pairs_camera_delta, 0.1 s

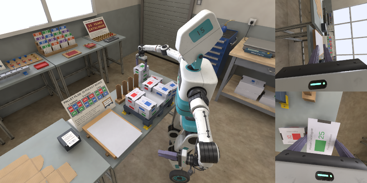R 44 -275 1854, 0 77 64, -76 -41 50, 111. L 148 404 1028, -93 -7 37, -17 -79 -58, 19. Base. Camera 1122, 0 -77 -64

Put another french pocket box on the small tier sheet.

R: position x=+0 y=-3 z=-2 grip=-10 | base forward=+0 left=+0 turn_left=+0.0
